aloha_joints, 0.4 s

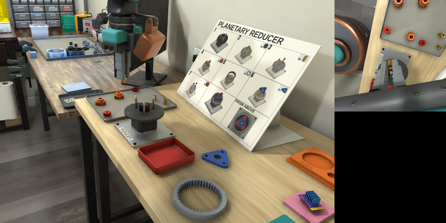R joints -39 -8 109 1 79 92, 453 326 150, -1 1 -100, 80 60 0, 11. Camera 255 -378 394, 39 81 -43, 91 -41 5
[-0.689, -0.143, 1.905, 0.010, 1.376, 1.610, 0.10]

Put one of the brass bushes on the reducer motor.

[-0.601, -0.153, 1.947, 0.000, 1.346, 1.531, 0.00]
